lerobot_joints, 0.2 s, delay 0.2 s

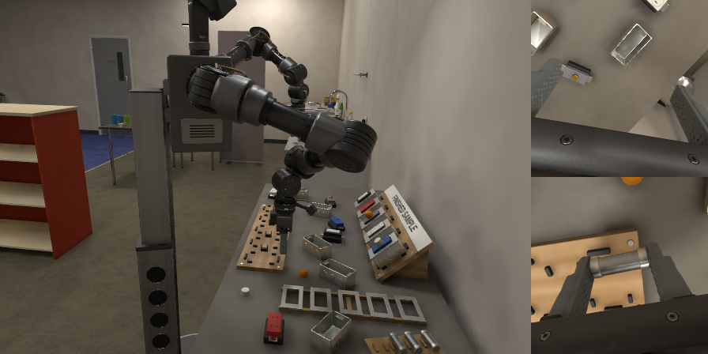R joints 72 32 -121 131 -67 -38 22, 287 -231 87, 0 0 -100, -27 -96 0, 53. L joints -51 142 28 108 -48 19 150, 501 386 318, 0 0 -100, 0 100 0, 110. Torso joints 929. Base. Camera 8 -1212 619, 20 94 -29, 98 -21 2
{"right_j1.pos": 72.4, "right_j2.pos": 31.6, "right_j3.pos": -121.4, "right_j4.pos": 131.0, "right_j5.pos": -67.1, "right_j6.pos": -37.6, "right_j7.pos": 21.8, "right_grip.pos": 48, "left_j1.pos": -50.7, "left_j2.pos": 141.7, "left_j3.pos": 27.6, "left_j4.pos": 107.8, "left_j5.pos": -48.1, "left_j6.pos": 18.6, "left_j7.pos": 149.7, "left_grip.pos": 100, "t1.pos": 929.4, "forward.pos": 0.0, "left.pos": 0.0, "turn_left.pos": 0.0}

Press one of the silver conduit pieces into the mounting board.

{"right_j1.pos": 71.6, "right_j2.pos": 10.3, "right_j3.pos": -124.9, "right_j4.pos": 129.9, "right_j5.pos": -71.3, "right_j6.pos": -38.1, "right_j7.pos": 47.8, "right_grip.pos": 38, "left_j1.pos": -50.7, "left_j2.pos": 141.7, "left_j3.pos": 27.6, "left_j4.pos": 107.8, "left_j5.pos": -48.1, "left_j6.pos": 18.7, "left_j7.pos": 149.7, "left_grip.pos": 100, "t1.pos": 929.2, "forward.pos": 0.0, "left.pos": 0.0, "turn_left.pos": 0.0}
